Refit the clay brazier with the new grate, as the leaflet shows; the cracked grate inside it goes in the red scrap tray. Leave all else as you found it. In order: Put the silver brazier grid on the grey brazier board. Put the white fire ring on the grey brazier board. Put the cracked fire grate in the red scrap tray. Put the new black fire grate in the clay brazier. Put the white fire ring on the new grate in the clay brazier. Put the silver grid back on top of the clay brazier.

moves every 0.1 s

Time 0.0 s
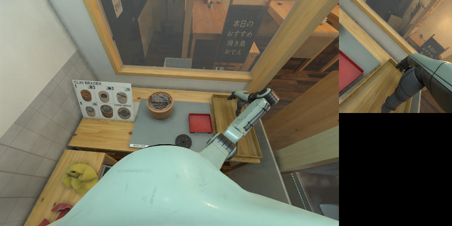C556 R608673382500600500489500599115t519487648i527625649m505626650r484626645e554632296

hold
R491498501500499500500
R478496503500498500500
R464494504500494500500
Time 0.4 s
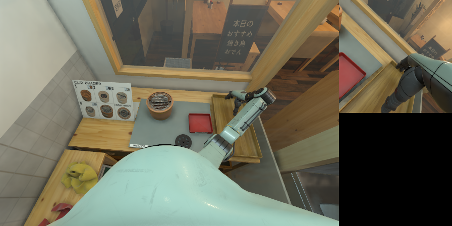C556 R601672383500600500486500599115t519487648i527625649m505626650r484626645e551634296

R453492506500489500500
R448490507500485500500
R448491506499482500500
R449491506499481501500
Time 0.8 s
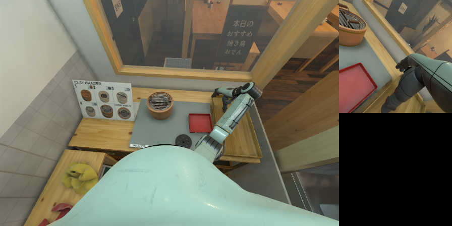C556 R579668385501600500463500593115t519487648i527625649m505626650r484626645e543639297

R449491507500481501500
R449490507500481501500
R448491506499481501500
R448491507499482501500
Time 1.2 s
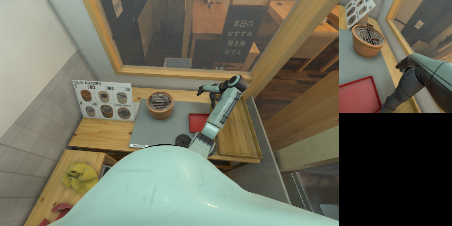C556 R557664388501600500438500579115t519487648i527625649m505626650r484626645e536640301

R449491507500482501500
R449491506500481501500
R448492506499481501500
R448493507499481501500
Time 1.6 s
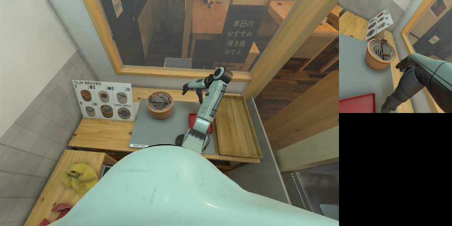C556 R534660390501600500419501558115t519487648i527625649m505626650r484626645e529640306

R448495507500481501500
R448496507500482501500
R448497507500482501500
R449498507500482501500
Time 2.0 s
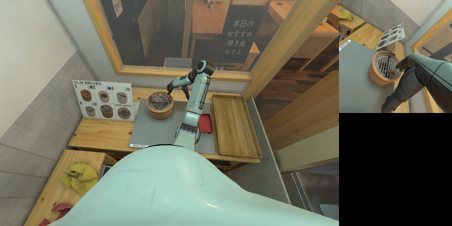C556 R511658393500600500406500533115t519487648i527625649m505626650r484626645e520637312

R449499506500482500500
R448498506500482500500
R447499506500483501500
R452501506500488501500
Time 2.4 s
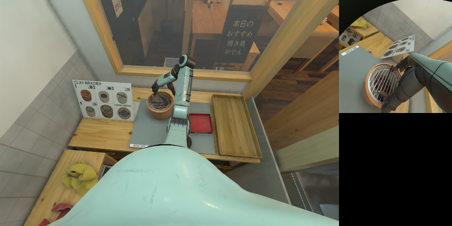C556 R488658395501600500400501507115t519487648i527625649m505626650r484626645e510634319

R461504505500494501500
R476506503500497501500
R491507501
R499505500
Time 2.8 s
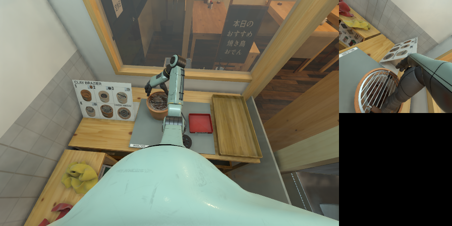C556 R479661396500600500400500503115t519487648i527625649m505626650r484626645e504633321

hold
hold
hold
hold
R500500500t500495498i500506497m500503498r500501500
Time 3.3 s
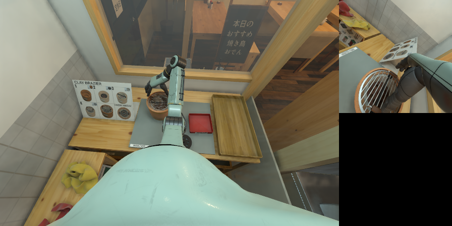C556 R479661396500600500400500503115t519487648i527625649m505626650r484626645e504633320

Rt497485493i500516491m500512493r500507496
Rt501477485i500525482m500519487r500514491
Rt501477484i500523481m500524482r500524483
Rt502484486i500513488m500514487r500523482
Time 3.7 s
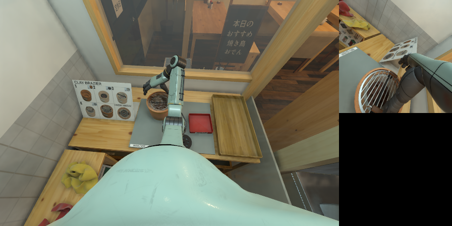C556 R479661396500600500400500503115t520464634i527648633m505645636r484641636e504633320

Rt498492492i500507493m500509491r500514488
Rm500505496r500506493
Rt500499498m500504497
R500503500t501502501i500496503m500498502r500496503
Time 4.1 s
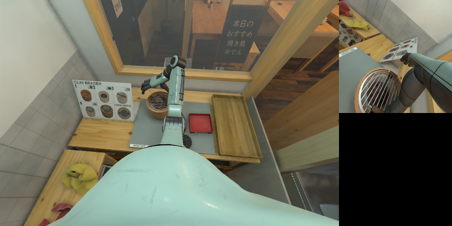C556 R479661396500600500400500503115t518456626i527655626m505655627r484656623e504633320

R502513500500501499500t501505504i500495505m500495505r500495505
R504523500t500505504
R503526500t500505503i500497501m500499500
R501524500t500500499i500499500m500499500
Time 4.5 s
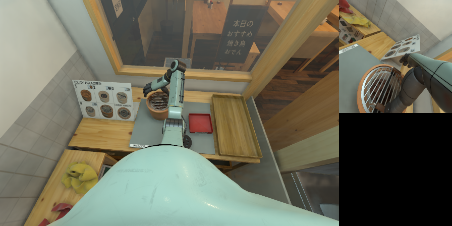C556 R480669397501600500400501504115t519461630i527650631m505651632r484651627e504635318

R500516500501501500500t500501501i500499501m500499501
R500508500t500506504i500496503m500497502
R500503499500500500500t500501500i500501500m500500501
Rt500499499i500502499m500501500
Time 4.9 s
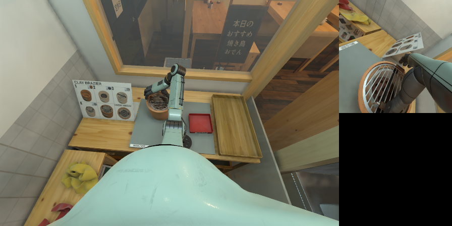C556 R480674397501600500400501505115t519465632i527647633m505649633r484651627e504636317

hold
hold
R500500500t500500502i500498502m500498502r500498502
Rt500504506i500494505m500494505r500495505
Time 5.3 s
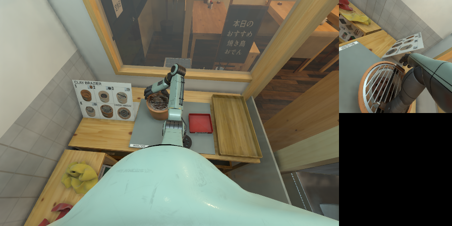C556 R480674396501600500400501505115t519463632i527649633m505649634r484650629e504636317

Rt500508507i500491508m500491508r500492507
Rt500511507i500489508m500489508r500490508
Rt500509505i500489508m500489508r500489508
Rt500502503i500489507m500489507r500489508
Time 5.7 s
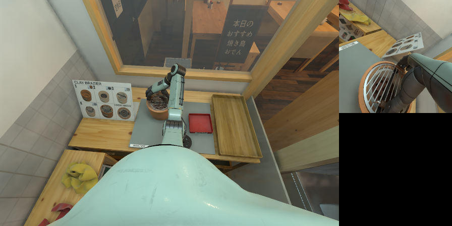C556 R480674397501600500400501505115t520472639i527637642m505636644r484637639e504636317

Rt500491494i500493505m500489507r500489507
Rt500496497i500498500m500500499r500495503
Rt500507502i500497500
Rt500513506i500493501m500499497r500501499
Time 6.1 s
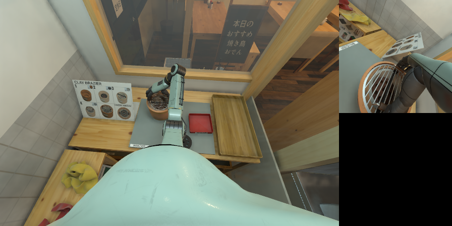C556 R480674396500600500400500505115t520471639i527633644m505634645r484630643e504636317

Rt500511505i500492502m500496500
Rt500511504i500486505m500492503r500499500
Rt500512504i499485506m500491504r500496502
Rt499511503
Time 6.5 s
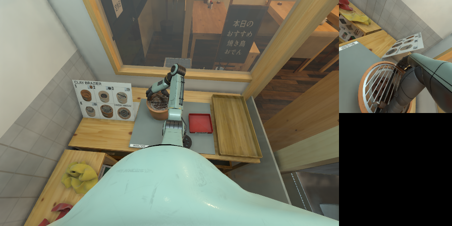C556 R480674397500600500400500505115t521475641i527634644m505633646r484629644e504636317

Ri499484505r500497502
hold
Rr500497501
R500499500
R500494500t497510503i500485505r501496501
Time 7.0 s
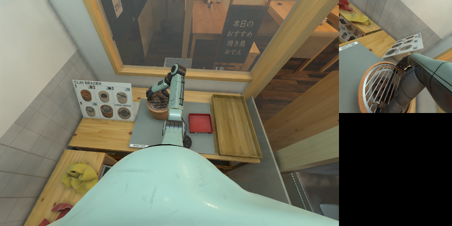C556 R480674396500600500400500505115t521475641i527634644m505633646r483628645e504636317

R500489500
R500484500i500483505
R500483500
R500486500
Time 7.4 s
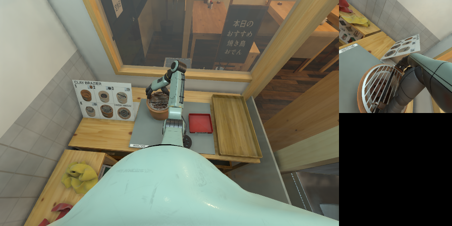C556 R480668397501600500400501505115t520475641i528632645m505632647r484626645e504635318

R500491500
hold
hold
R499498498
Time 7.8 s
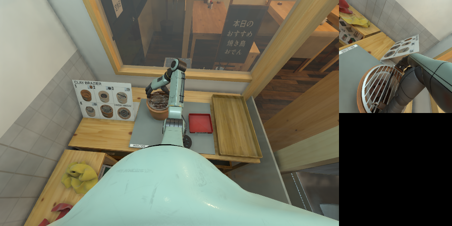C556 R480666396501600500400501505115t520475641i528632645m505632647r484626645e505634318

R495493490500501500500t497509502
R491489481500503500500
R486491471500508500500
R483496465500512500500
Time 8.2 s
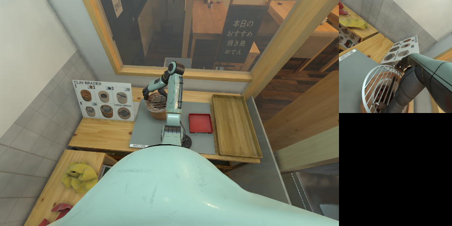C556 R476663387501600500401501514115t519474641i528632645m505632647r484626645e503640312

R481499460500513500500
R480500458500514500500
R479501456499516500500
R479500455499517501500t499509503i499484505m500493501
